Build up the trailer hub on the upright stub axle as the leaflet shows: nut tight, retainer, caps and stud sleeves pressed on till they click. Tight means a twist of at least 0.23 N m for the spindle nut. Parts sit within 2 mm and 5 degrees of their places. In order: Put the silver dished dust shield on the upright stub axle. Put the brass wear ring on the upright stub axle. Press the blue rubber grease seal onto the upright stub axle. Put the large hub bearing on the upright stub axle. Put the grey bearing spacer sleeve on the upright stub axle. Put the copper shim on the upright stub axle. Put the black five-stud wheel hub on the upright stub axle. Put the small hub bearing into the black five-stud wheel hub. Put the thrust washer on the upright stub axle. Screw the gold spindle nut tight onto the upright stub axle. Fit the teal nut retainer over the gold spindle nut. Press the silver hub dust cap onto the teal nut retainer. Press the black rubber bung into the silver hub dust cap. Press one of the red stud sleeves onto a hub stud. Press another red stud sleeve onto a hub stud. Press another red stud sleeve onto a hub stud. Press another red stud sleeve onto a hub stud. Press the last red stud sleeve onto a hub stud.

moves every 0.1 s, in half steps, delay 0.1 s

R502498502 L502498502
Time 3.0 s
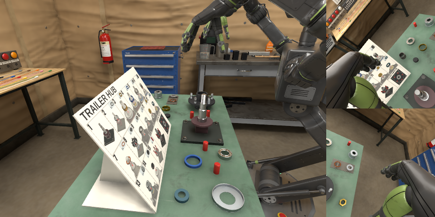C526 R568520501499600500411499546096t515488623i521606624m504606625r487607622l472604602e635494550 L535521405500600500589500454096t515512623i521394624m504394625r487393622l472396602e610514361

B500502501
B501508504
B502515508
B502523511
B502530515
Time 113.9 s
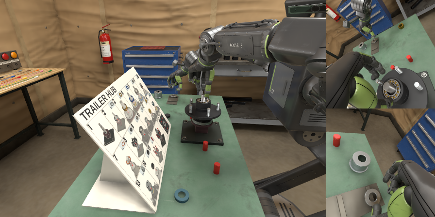C526 R513593508488599490440501580030t516516607i516578608m506544574r490540566l478539560e596533539 L538561411502600506512506401044t515483624i524424625m506424625r490460566l478461559e569512315

L502508498t500489500i500507500m500507500
L502508498496500500500t500497500i500505500m500505500
L500510498496500500500t500497500
L500510498496500502500i500501500
L502508498496500502500t500493498i500503499m500504498r500500498l501499498
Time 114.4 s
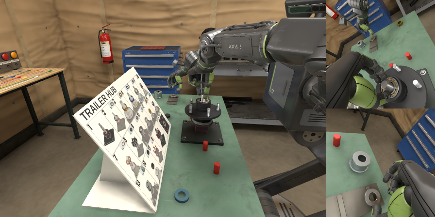C526 R513593508488599490440501580030t516516607i516578608m506544574r490540566l478539560e596533539 L538564411501600503512503401020t515471624i524436625m506436626r490460566l478461559e569511316

L502506498t501490497i499505498m500505498r500500497l501499497
L502506498498500500500r500500497
L502506498498500500500t500495499r500500497l501500497
L502508498498510502500t500495499i499505499r500500497
L502512500498522502500m500501500r500500497l500499498
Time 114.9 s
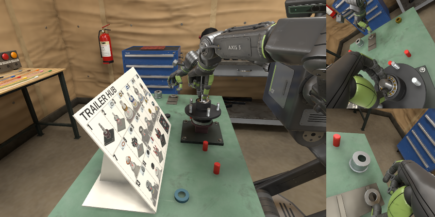C526 R513593508488599490440501580030t516516607i516578608m506544574r490540566l478539560e596533539 L538565410500600501511501401012t515466623i523436625m506441624r490460562l479461556e568511317

L500512498500526500500t501495499i500506499r500500497l500500498
L500512498500528500500t502496499i500505499l500500498
L502512498500528500500t502498500i500504500m500499501r500499497l500499498
L504512498500528500500t501501501i499503500r500499499
L502508498498528500500t500505501i500501500m500496501r500498500l500499501
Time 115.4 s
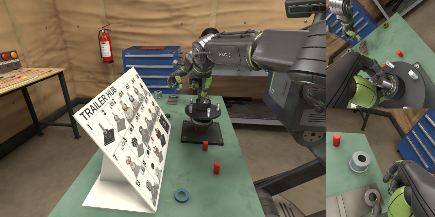C526 R513594508488599490440501580030t516516607i516578608m506544574r490540566l478539560e596533539 L538568411500600501486501401012t515466623i524436626m506441624r490459558l479460552e563517319

L502504498498528500500r500500503l500501503
L502498496500518500500r500500505l501501504
L502490496r500501505l501501504
L502482496500502500500
L502476496t500501500i499503499m500500501
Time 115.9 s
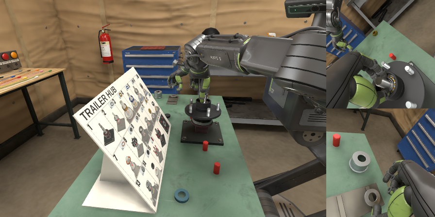C526 R513594508488599490440501580030t516516607i516578608m506544574r490540566l478539560e596533539 L538567411500600501471501404017t515469624i524435626m506438625r490459563l479460557e561518321

L502482498t500500501i499502500m500499501r500500502l500500502
Li499503499
Lm500499500r500500502
hold
Li499504499
hold
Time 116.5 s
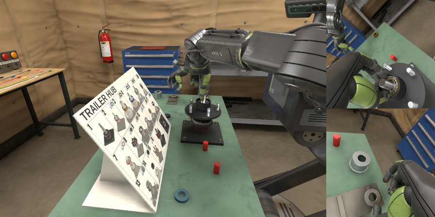C526 R513593508488599490440501580030t516516607i516578608m506544574r490540566l478539560e596533539 L538565411500600501470500404019t515470625i524435626m506437625r490460566l479460559e561517321

hold
L502498498i499505499
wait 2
R502512500 L502486496t500506500i500499499m500494500
R500528500 L502474496i500498499
R500540500500500502500 L502468498i500497499
R500540500 L502470500
R502532500 L502480500i500498501
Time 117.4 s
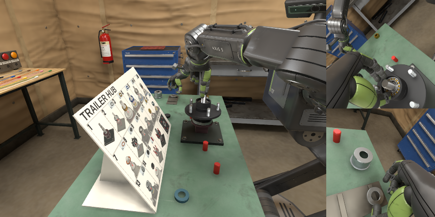C526 R513601508488599490440500580030t516516607i516578608m506544574r490540566l478539560e595537539 L538560410500600501470501404028t515475625i524433625m506431625r490460566l479460559e562515321

R502522500 Li500498501
R502512500
hold
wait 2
Lt500504500i500495501m500504498
Lt500515502i498483502m499517486
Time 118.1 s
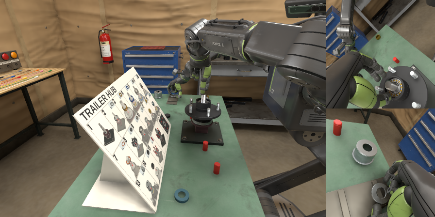C526 R513605508487599490440500580030t516516607i516578608m506544574r490540566l478539560e594538539 L538558410500600501470500404030t515476625i524430626m506431625r490460566l479460559e562515321

Lt500527501i496474501m499524469
Lt500530498i493472497m500520460
Lt500522496i494481496m501507469
Li496491497m501501481
Lm500500491
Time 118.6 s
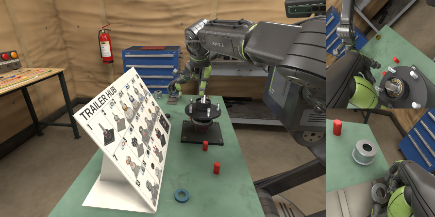C526 R513605508487599490440500580030t516516607i516578608m506544574r490540566l478539560e594538539 L538558410500600501470500404068t515509624i516398625m506456581r490460566l479460559e562515321

hold
hold
hold
Rt500504500i500496500 L486498479500488500500t500489502i499505502
Rt500505500 L468498461500474498500t500484500i499511501
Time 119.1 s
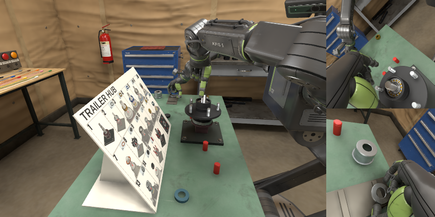C526 R513605508487599490440500580029t516517607i516577608m506544574r490540566l478539560e594538539 L536558409500600500474500403069t515510623i515396624m506457574r490460566l479460559e563515320

Ri500495500 L459500449502466498500t500484498i500511501
Rt501504500i501495500 L459502445500464498500t500489492i500512495
Ri501495500 L461506441500464498500t501488485i500512488
Rt500498499i500499499 L463510441500464498500t501490486i501514483
Rt499500499i500497499m500500499r500500499l501500499 L469516441500464498500t500496499i500505497m500500499r500500499
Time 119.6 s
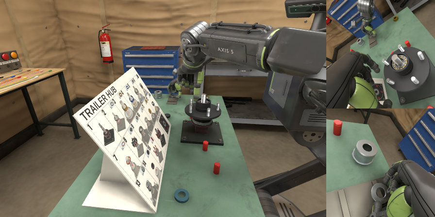C526 R513605508487599490440500580022t517520607i517572608m506544574r490540566l478539560e594538539 L525560394502600501507501400033t516486611i515419614m506457574r490460566l479460559e570518311

Rt499502498i500497498m500500497r500500497l501500497 L474520438500462498500t500499498i500502495m501500500r499500500
Rt500504499 L480524438500462498500t500498497i500500499
R502496498t501505499i501496499m500500497r500500497l500500497 L484528437500464498500t500494494i500504497m500500498r500500498l500500498
R502482498m500500497r500500497l500500498 L489530441500464500500i500503500m500500497r500500497
R501464492m500500497r500500497l500500498 L491532441498464500500m500500497l501500497
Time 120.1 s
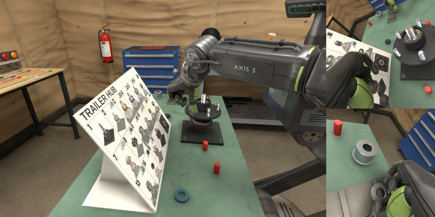C526 R513604508487599490440500580021t517521606i517571608m506544570r490540562l479540556e594538539 L519568377504600503542501409025t516480607i516423611m506457572r490460564l479460558e579523301

R502450474500498500500t500503499m500500497r500500497l500501498 L492536436498468498500t500504500i500499497m500500502r500500502l500500502
R504442451502496500500 L492538432500472498500r500500502l500500502
R506440433502494500500m500500497r500501498l500501498 L489544423500482500500r500500502
R509442421500494500500e471464468 L488550413r500500501l500501501
R512446415500494500500e469462463 L490554409
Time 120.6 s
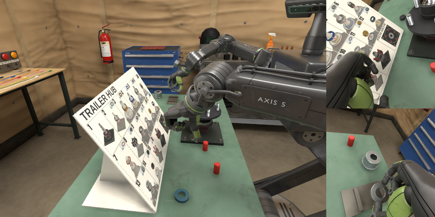C526 R514589494487599490437500578021t517522607i517571608m506544566r490541559l478541553e590530534 L515580357504600504560501420029t516484607i516422608m506457574r490460566l478461559e589534292

R516452412500492500500m500501499r500501499e468464461 L490552411
R520458412500492500500 L488552415
R520460412500494500500 L489550421
R522462412500494498500 L493546444
R524462409500492498500 L497538472
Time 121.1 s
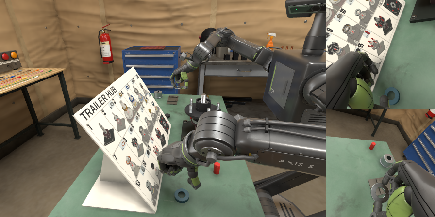C526 R519578468488599490433499574021t517522607i517571608m506545565r490541558l478541553e581521522 L512594335504600504560501420029t516484607i516422608m506457574r490460566l478461560e593542289

R524464411500492500500 L501520490498500500500
R524464411498494500500
R524462411498494500500
R524462409500492500500 L502496504500500500500
R526464409500492500500e483468425
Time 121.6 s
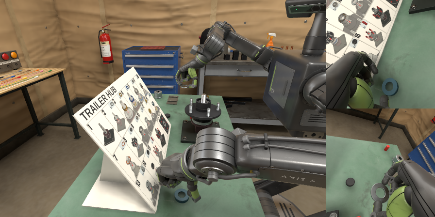C526 R525568443489599489428499569021t517522607i517571608m506545565r490541558l478541553e573514504 L512597333504600503560500420029t516484607i516422608m506457574r490460566l478461560e593542289

R526466409500492500500
R530470411500492500500
R532476411498494500500
R533486419498494500500 L502498502
R534494429500494500500
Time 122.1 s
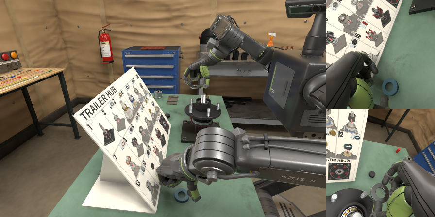C526 R533562418490599488423500564021t517522607i517571608m506545565r490541558l478541553e570507484 L511597333504600503560500420029t516484607i516422608m506457574r490460566l478461560e593542289

R527500447500496500500
R519504466
R509502485498498500500
R504500498
hold
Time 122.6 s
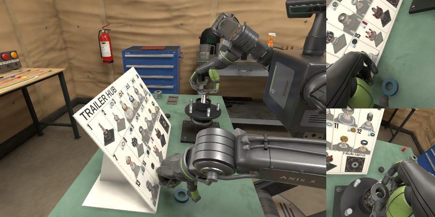C526 R537562409490599488422500562021t517522607i517571608m506545565r490541558l478541553e569507476 L511597333504600503560500420029t516484607i516422608m506457574r490460566l478461560e593542289

hold
hold
hold
R502498504
hold
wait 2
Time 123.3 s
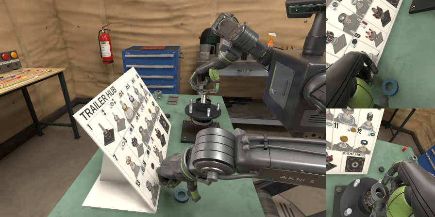C526 R537562409490599488422500562021t517522607i517571608m506545565r490541558l478541553e569507476 L511597333504600503560500420029t516484607i516422608m506457574r490460566l478461560e593542289

R506508503
R509516505
R507520505
R504522504
R504524502
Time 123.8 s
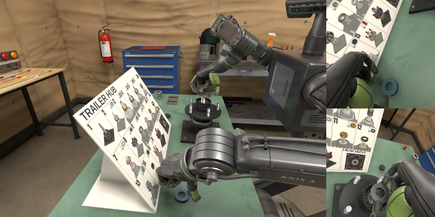C526 R538567410490599488422500562021t517522607i517571608m506545565r490541558l478541553e568509476 L512597333504600503560500420029t516484607i516422608m506457574r490460566l478461560e593542289

R502524502
R502514502
hold
hold
Rt500502499i500496499r500501500
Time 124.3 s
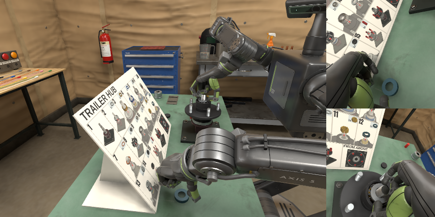C526 R538571409490599488422500562021t517522607i517571608m506545565r490541558l478541553e567511476 L511597333504600503560500420029t516484607i516422608m506457574r490460566l478461560e593542289

Rt500501500i500499500r500501500
Rt500499500i500501500r500499500
Rt499496500i500503500r500499500
Rt498495500i500505499
Rt499497500i499505500m500499504r500500502l500499502
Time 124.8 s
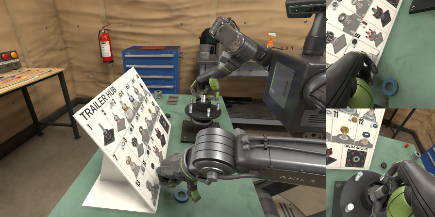C526 R538571409490599488422500562026t516518607i517574608m506545565r490541558l478541553e567510476 L512597333504600503560500420029t516484607i516422608m506457574r490460566l478461560e593542289

Rt500499500m500499507l500499504
Rm500499507r500499506
R502494502m500500505l500500503
R502478502r500499504
R502462502m500500502l500500502
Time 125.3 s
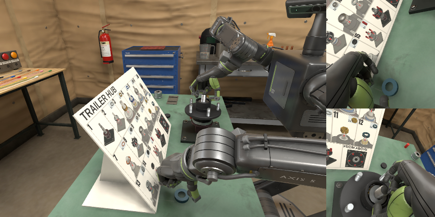C526 R538569409490599488422500562028t516517607i516577608m506544573r491540564l478540557e568510476 L511597333504600503560500420029t516484607i516422608m506457574r490460566l478461560e593542289

R502470502r499500502
R502488502l501499502
hold
hold
R502486502
R502474502
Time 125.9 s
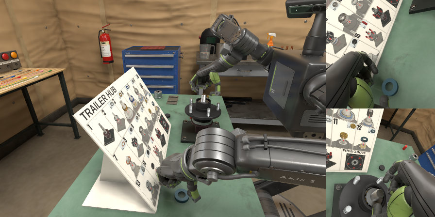C526 R538565409490599488422500562028t516517607i516577608m506543574r490540566l479539560e569508477 L511597333504600503560500420029t516484607i516422608m506457574r490460566l478461560e593542289

R502470502e518472494
R502472502e523464492
R504480502e515476493
hold
hold
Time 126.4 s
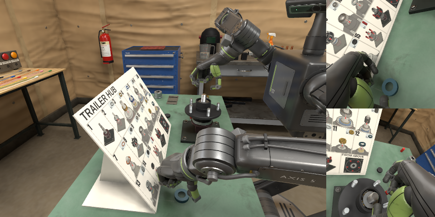C526 R539559409490599488422500562028t516517607i516577608m506543574r490540566l479539560e573502476 L512597333504600503560500420029t516484607i516422608m506457574r490460566l478461560e593542289

hold
Rt501499501i500501502
R502498502t502495508i499507510 L502496502
Rt502486515i498517515
Rt498477515i499522513
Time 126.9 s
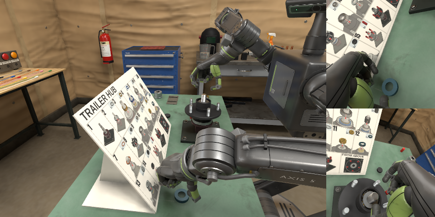C526 R538559409490599488422500562039t518511615i515586619m506543574r490540566l479539560e572502476 L512597333504600503560500420029t516484607i516422608m506457574r490460566l478461560e593542289

Rt499477508i501516506
Rt499486501i502507501
Rt499494499i501504499
hold
hold
hold
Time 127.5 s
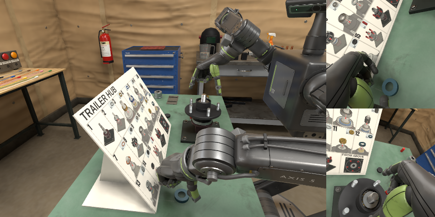C526 R538559409490599488422500562071t515488623i516605624m506543574r490540566l479539560e572502476 L511597333504600503560500420029t516484607i516422608m506457574r490460566l478461560e593542289

R508502527502508500500t500509501i499486501
R513508555502516498500t500511501i499483501
R519512579502520496500t500514501i500485501
R523516594502526496500t500512500i500487500
R525518600502528496500t500512500i500487500e529482560
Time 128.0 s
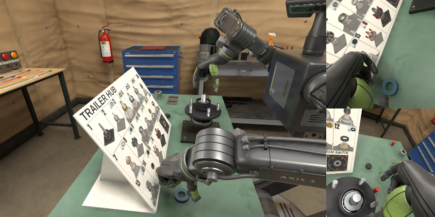C526 R542562425491599490432501573046t515503625i515586625m506543574r490540566l479539560e574502487 L511597334504600503560500420029t516484607i516422608m506457574r490460566l478461560e593542289

R525520602501528494500t500513500i500489500e535478559
R527520600501528494500t500512500i500495500e529492560
R525522600504528496500t500502500i500497500e535488553
R525524600504528496500t500504499i501492499m500500498r500500497l500500498e537492553
R527526598503528494500t500499500i500499500m500500501r500501500l501500500e529506558
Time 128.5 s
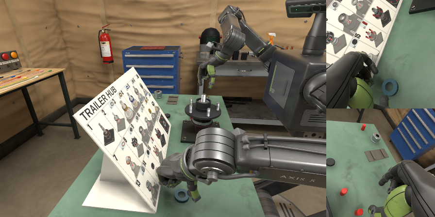C526 R548568453493600494454502589028t515515624i515573625m506543573r490540566l479539559e584498504 L511597333504600503560500420029t516484607i516422608m506457574r490460566l478461560e593542289

R527528598503528494500t500505500i500496500m500500499r500501499l500500499e525518560
R527528598502530496500t500502500i500504500m500500501r500500501l500500501e530522562
R527528598502528496500e534524563
R525528598504528496500i500503500m500500501
R527528598504528496500
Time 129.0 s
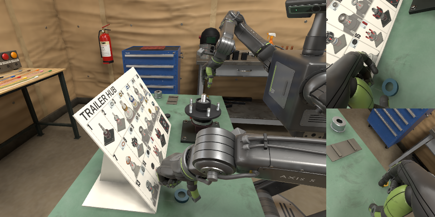C526 R555576481496600497480502598025t515519624i515575625m506543574r490540566l478539559e594505522 L512597334504600503560500420029t516484607i516422608m506457574r490460566l478461560e593542289

R527530596503528494500
R528538590503528494500
R527546578504526496500e532534541
R519546551502516498500e516528527
R510538525502508500500e502530518
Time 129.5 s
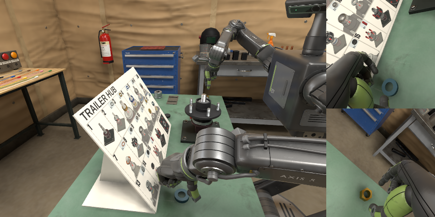C526 R561588503500600500503500600025t515519624i515575625m506543574r490540566l478539559e603515536 L512597334504600503560500420029t516484607i516422608m506457574r490460566l478461560e593542289

R505522510
hold
hold
hold
R500514502498502500500
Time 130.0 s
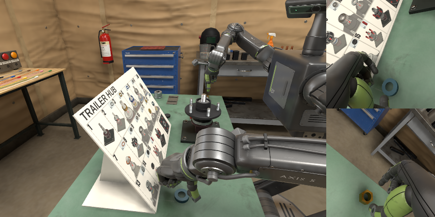C526 R562590504500600500504500600025t515519624i515575625m506543574r490540566l478539559e602518537 L512597333504600503560500420029t516484607i516422608m506457574r490460566l478461560e593542289

R498532502
R498540504500504500500
R498540504
R500534502500502500500
R502524502
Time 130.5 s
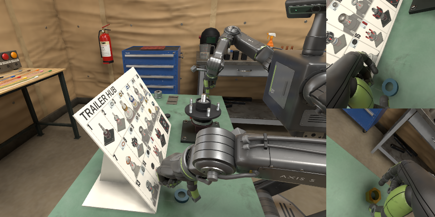C526 R561601504500600500507500600025t515519624i515575625m506543574r490540566l478539559e598522536 L511597334504600503560500420029t516484607i516422608m506457574r490460566l478461560e593542289

R502512502
hold
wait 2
Rt500505500i500496500
hold
Ri500496500
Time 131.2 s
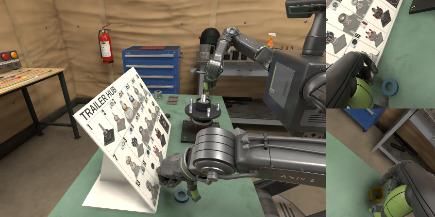C526 R561602504500600500507500600022t515521624i515573625m506543574r490540566l478539559e597523536 L512597334504600503560500420029t516484607i516422608m506457574r490460566l478461560e593542289

Rt500503500i500496500
Rt500503500i500496500
Ri500496500
Rt500503500i500496500
Rt499500500i500499500
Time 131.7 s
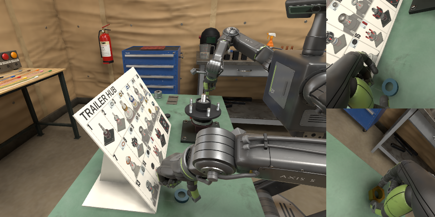C526 R561602504500600500507500600015t515525624i516568626m506543574r490540566l478539559e597523536 L512597334504600503560500420029t516484607i516422608m506457574r490460566l478461560e593542289

Rt500504499i500496499m500500499r500500499l501500499
Rt501509498i501491498m500500497r500500497l501500497
Rt501511497i501490497
Rt501510498m500500497r500500497l501500497
R502488500t501511498i501489498m500500497r500500497l501501497
R500472496m500500497
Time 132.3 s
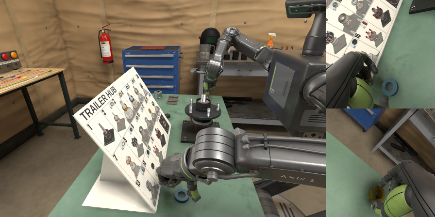C526 R561602504500600500507500600014t515527624i515567625m506543570r490540562l479539556e598523536 L512597334504600503560500420029t516484607i516422608m506457574r490460566l478461560e593542289

R497458484500492500500m500500497r500500497l500500498
R491448465500480500500i501489497m500500497r500501497l500500498
R486448451500470500500e488460473
R485452443500466500500m500500497r500501498l500501498
R484456439498464500500
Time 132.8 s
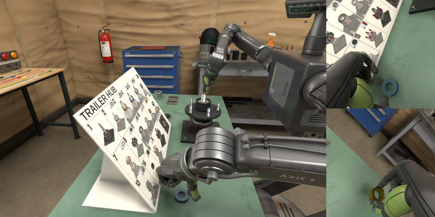C526 R558590495500600500490500600014t515526624i515567625m506543566r490540558l479540553e595514531 L512597334504600503560500420029t516484607i516422608m506457574r490460566l478461560e593542289

R484458439498462500500
R483460439500462502500t500511497m500501499r500501499l500501499
R484464437500464502500
R484466435498464500500e485472463
R484466433498462500500m500501499r499501499
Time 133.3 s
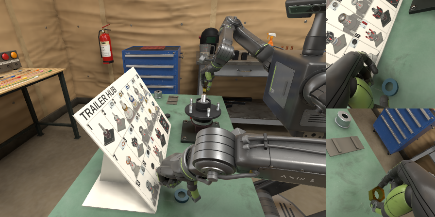C526 R553580477500600500456500590014t515527624i515567625m507544563r490542557l478541551e590507521 L512597333504600503560500420029t516484607i516422608m506457574r490460566l478461560e593542289

R484466435498462500500
R484468435498464500500
R486470433498464502500
R486470433498462502500
R484468433500462500500e489484467
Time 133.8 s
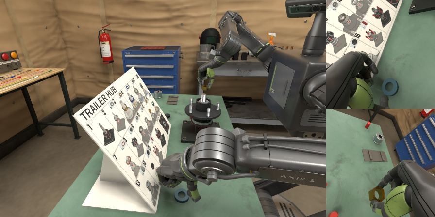C526 R549571458500600500427500569014t515527624i515567625m507545563r490542556l478541551e586503512 L511597334504600503560500420029t516484607i516422608m506457574r490460566l478461560e593542289

R484468433500464500500
R486468433498464502500
R486468433498462502500
R484468435498462500500
R486470433498462500500
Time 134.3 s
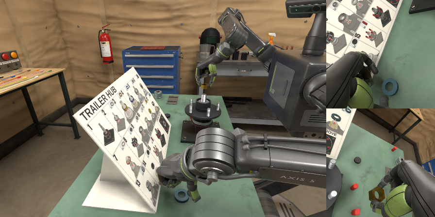C526 R544563438500600500408500539014t515527624i515567625m507545562r490542556l478541551e582500503 L511597333504600503560500420029t516484607i516422608m506457574r490460566l478461560e593542289

R486472431498462500500e487496467
R486472431500464502500
R488476431498464502500
R490484429498462500500
R490492439498468500500
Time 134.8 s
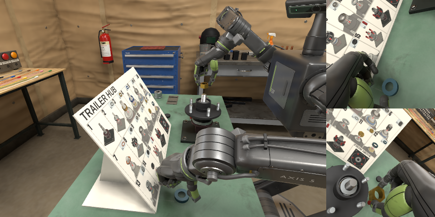C526 R540556418500600500400500504014t515527624i515567625m507545562r490542556l478541551e577501494 L512597333504600503560500420029t516484607i516422608m506457574r490460566l478461560e593542289

R492500453498478502500
R497504472498486502500
R503502490
R502498500
hold
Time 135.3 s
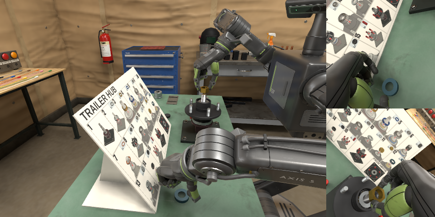C526 R538557409500600500401500488014t515527624i515567625m507545562r490542556l478541551e575503490 L511597334504600503560500420029t516484607i516422608m506457574r490460566l478461560e593542289

R502498502500500500500
hold
R502502502
R502512504
R502518504
R502518502
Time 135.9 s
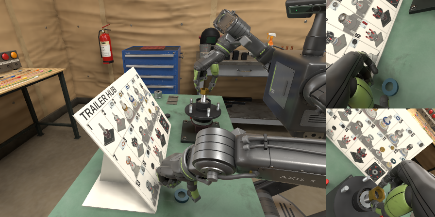C526 R538559409500600500401500488014t515527624i515567625m507545562r490542556l478541551e574504490 L511597333504600503560500420029t516484607i516422608m506457574r490460566l478461560e593542289

R502518502
R502522502
R502522502
R502516502
R502508502500520500500
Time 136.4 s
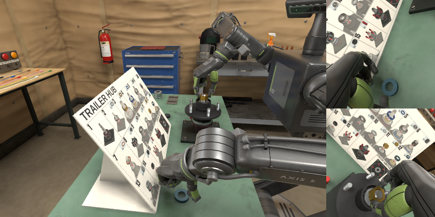C526 R538565409500600500401500488015t515526624i515566625m507545562r490542556l478541551e572506490 L511597333504600503560500420029t516484607i516422608m506457574r490460566l478461560e593542289

R500500502500558500500e505474439
R500500502500584500500
R502500502502592500500e494498412
R502498502502572500500
R502498502500534500500e493510466
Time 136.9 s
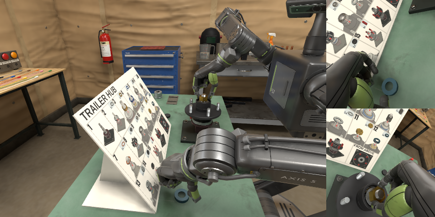C526 R538565409500600500414500552015t513526624i515566625m507545562r490542556l478541551e572503472 L511598333504600503560500420029t516484607i516422608m506457574r490460566l478461560e593542289

hold
hold
Rt504511498r500501500
R498500504t502506499i501495499
R491504511502500500500t499500500i500499500r500499500e490514503
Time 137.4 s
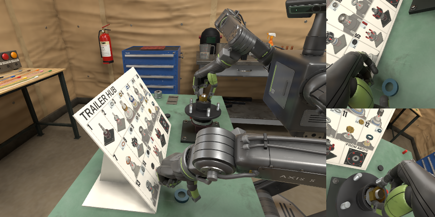C526 R538565409500600500416500555015t513525624i515566625m507545562r490543556l478541551e571504472 L512597333504600503560500420029t516484607i516422608m506457574r490460566l478461560e593542289

R485504509t499498500i500503500r500499500e484522503
R480504504t500498499i500506500e486522497
R478504500t501498499i500509500m500500502r500499502l500499501e489518493
R478502500t504500499i500507500m500499506r500497503l501498505
R476500500500498502500t505504500r500499506l501498505
